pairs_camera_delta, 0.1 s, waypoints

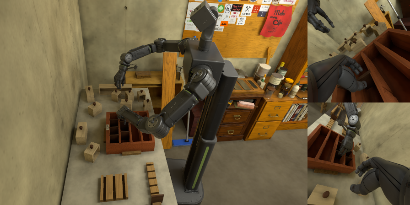R -231 -114 1488, -9 79 61, -38 53 -76, 30, tips 13 18 105, 20 61 105, 5 61 105, -8 34 55, -18 33 50. L -198 124 1416, -8 74 67, 23 66 -71, 26, tips 12 -20 105, 20 -59 106, 5 -59 105, -9 -33 54, -18 -33 50. Base. Camera 1068, 9 -79 -61

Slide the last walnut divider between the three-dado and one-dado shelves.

R: position x=+0 y=+0 z=+0 rotation rx=+0.1 ry=+0.0 rz=+0.0 grip=+1 thumb thumb_x=+0 thumb_y=-1 thumb_z=+0 middle middle_x=+1 middle_y=+0 middle_z=+0 ring ring_x=+0 ring_y=+0 ring_z=-1 little little_x=+0 little_y=+0 little_z=+0 | L: position x=+19 y=-10 z=-54 rotation rx=-0.3 ry=-0.2 rz=+0.3 thumb thumb_x=+0 thumb_y=+0 thumb_z=+0 index index_x=+0 index_y=+0 index_z=+0 middle middle_x=+0 middle_y=+0 middle_z=+0 ring ring_x=+0 ring_y=-1 ring_z=+1 little little_x=+0 little_y=+0 little_z=+0 | base forward=+0 left=+0 turn_left=+0.0
